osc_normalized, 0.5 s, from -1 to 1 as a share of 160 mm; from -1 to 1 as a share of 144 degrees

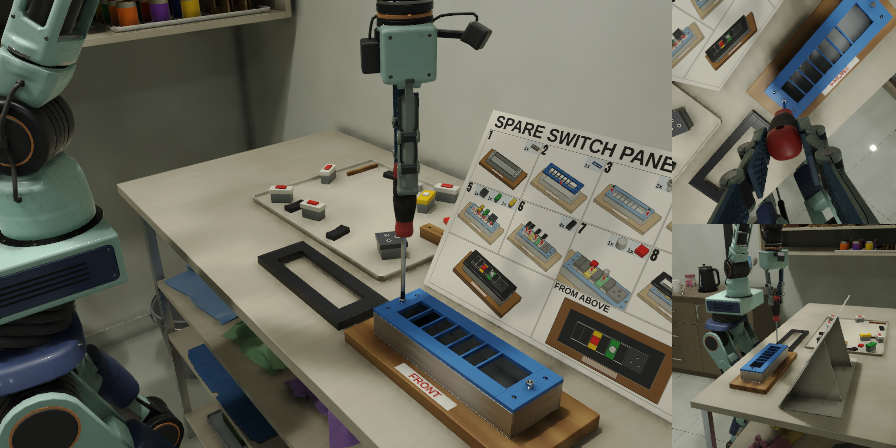R 402 -370 259, 0 0 -100, -55 -83 0, 31. Base. Camera -70 -933 545, 49 76 -44, 82 -56 -6

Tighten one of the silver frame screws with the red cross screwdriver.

[-0.034, -0.007, -0.004, 0.002, 0.002, -0.435, 0.69, 0.000, 0.000, 0.000]
